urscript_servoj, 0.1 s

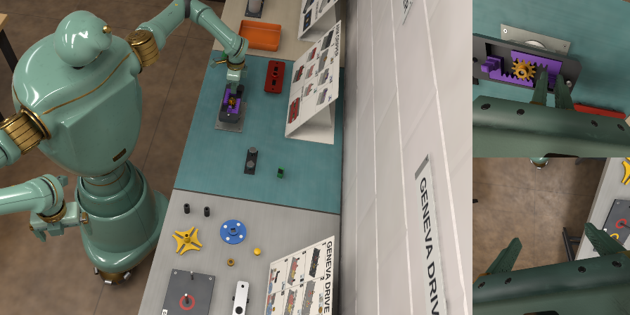R joints 140 73 -112 121 -114 125 -135, 369 -344 278, 0 0 -100, 65 76 0, 110. L joints 114 111 -110 125 118 -107 79, 274 492 109, 2 -2 -100, -50 86 -3, 13. Torso joints 327. Base. Camera 1026 -502 1407, -34 47 -82, 78 63 4
servoj([2.4387, 1.2797, -1.9537, 2.1200, -1.9903, 2.1758, -2.3613]) # right
rq_move(0) # right
servoj([1.9833, 1.9417, -1.9162, 2.1796, 2.0573, -1.8702, 1.3809]) # left
rq_move(225) # left
set_torso([0.327])
set_base([0.000, 0.000, 0.0000])

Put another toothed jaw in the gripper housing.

servoj([1.9661, 1.9189, -1.9183, 2.1864, 2.0390, -1.8801, 1.4150]) # left
rq_move(255) # left
set_base([0.000, 0.000, 0.0003])
